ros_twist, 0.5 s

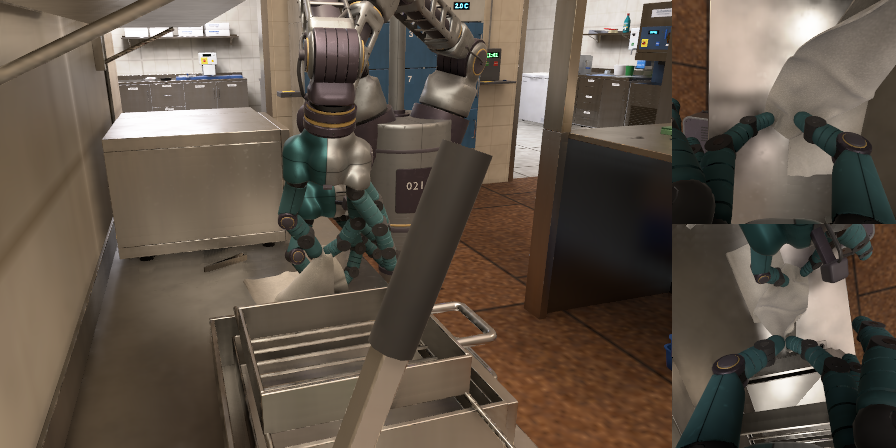R 749 -465 172, -28 0 -96, 23 97 -7, 0, tips 0 -13 233, 37 125 232, 0 14 236, -37 125 232. L 599 -411 30, 22 -2 -98, 16 -99 5, 33, tips 0 32 232, 37 -164 206, 0 -29 234, -37 -162 209. Camera 1651 -697 525, -91 26 -32, 28 96 -1

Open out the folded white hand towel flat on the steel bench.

right_twist: {linear: {x: 0.000, y: 0.000, z: 0.000}, angular: {x: 0.00, y: 0.00, z: 0.00}}
right_gripper: {position: 0.000}
right_thumb: {thumb_x: 0.000, thumb_y: 0.000, thumb_z: 0.000}
right_index: {index_x: 0.000, index_y: 0.000, index_z: 0.000}
right_middle: {middle_x: 0.000, middle_y: 0.000, middle_z: 0.000}
right_ring: {ring_x: 0.000, ring_y: 0.000, ring_z: 0.000}
left_twist: {linear: {x: 0.000, y: 0.000, z: 0.000}, angular: {x: 0.00, y: 0.00, z: 0.00}}
left_gripper: {position: 0.021}
left_thumb: {thumb_x: 0.000, thumb_y: -0.011, thumb_z: 0.000}
left_index: {index_x: 0.000, index_y: 0.000, index_z: 0.000}
left_middle: {middle_x: 0.000, middle_y: 0.009, middle_z: 0.001}
left_ring: {ring_x: 0.000, ring_y: 0.000, ring_z: 0.000}
